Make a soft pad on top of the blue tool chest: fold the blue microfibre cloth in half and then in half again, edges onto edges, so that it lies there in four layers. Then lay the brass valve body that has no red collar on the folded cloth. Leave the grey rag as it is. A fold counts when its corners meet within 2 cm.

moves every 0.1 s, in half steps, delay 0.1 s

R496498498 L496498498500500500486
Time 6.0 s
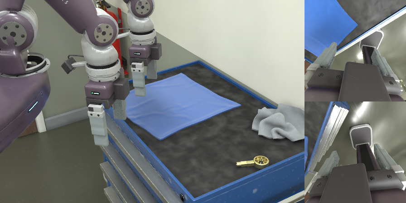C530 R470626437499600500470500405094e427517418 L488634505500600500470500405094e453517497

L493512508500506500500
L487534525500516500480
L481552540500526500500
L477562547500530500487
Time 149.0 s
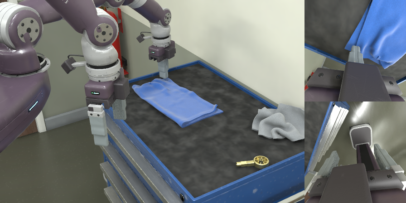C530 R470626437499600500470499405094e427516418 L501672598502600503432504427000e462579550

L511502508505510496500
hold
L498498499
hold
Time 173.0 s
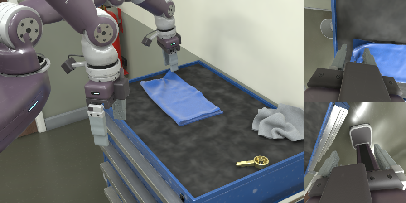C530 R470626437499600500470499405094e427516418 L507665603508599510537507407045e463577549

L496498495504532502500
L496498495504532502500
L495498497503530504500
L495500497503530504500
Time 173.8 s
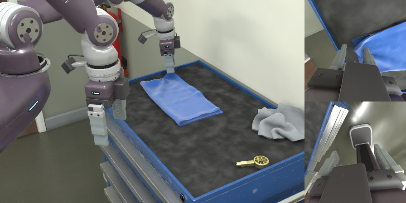C530 R470626437499600500470499405094e427516418 L507666602509599511490512401045e463576549

L495530497502514501500
L496536498500508500497
L498530499500502500484
L497516494
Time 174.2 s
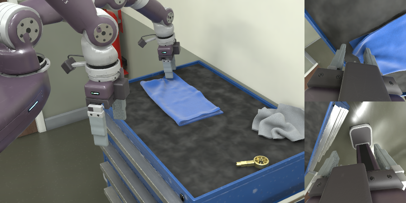C530 R470626437499600500470499405094e427516418 L507672602509599511478513403047e463581550

L495504488500500500488
L492498485
L492498485501500498490
L495500484
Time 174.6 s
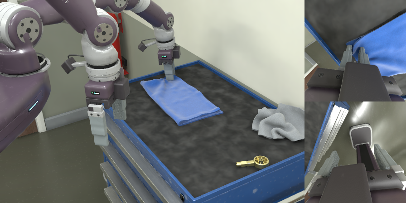C530 R470626437499600500470499405094e427516418 L507675601509599511478513403021e463581549

L494498485500500500495
L495498488500500500495
L493500487
L496498491
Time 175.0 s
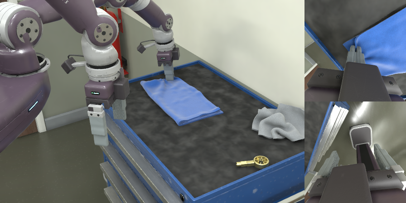C530 R470626437499600500470499405094e427516418 L506675598510599511478513403004e463578549

hold
hold
hold
L495482497495500504500
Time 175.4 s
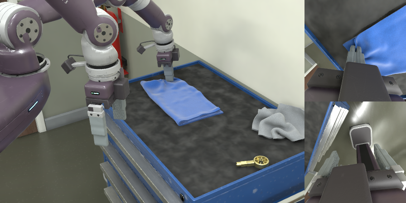C530 R470626437499600500470499405094e427516418 L506675597510599511478513403004e463577548

L492466493491498509500
L492456489489498508500
L492456486492500507500
L492456485494500506500
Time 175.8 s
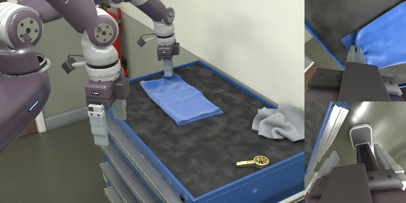C530 R470626437499600500470499405094e427516418 L505669596505600505478506403004e464575548

L492462485495500504500
L495476488
L495490493
L496496498
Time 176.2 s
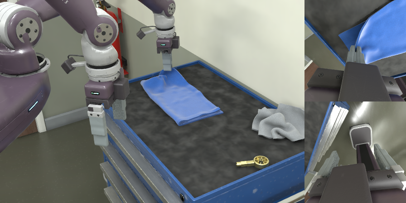C530 R470626437499600500470499405094e427516418 L504663593502600503478503402004e464569547

hold
hold
L503482499501500498500
L510470503502500496500
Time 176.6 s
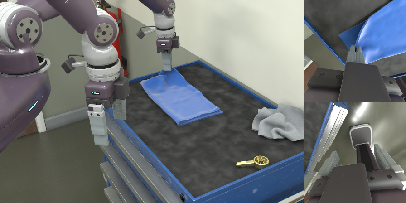C530 R470626437499600500470499405094e427516418 L504663593502600503478503402004e464569547

L517476511505500496500
L521492516506500494500
L519510519507500492500
L518522521508500493500
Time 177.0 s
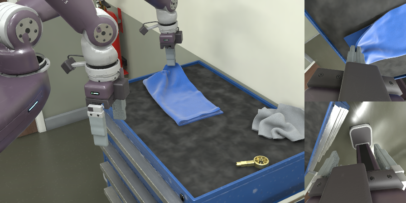C530 R470626437499600500470499405094e427516418 L508659596506600506478507403004e464568547

L514528521508500493500
L510530519508500493500
L505532516506500494500
L502534513506500494500
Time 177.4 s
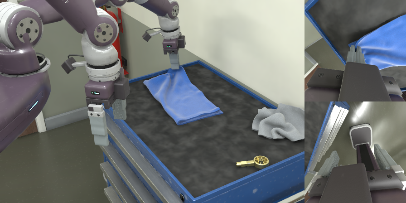C530 R470626437499600500470499405094e427516418 L512666601510599511479513403004e464577548

L500534512507500495500
L501528510
L500516504504500497500
hold
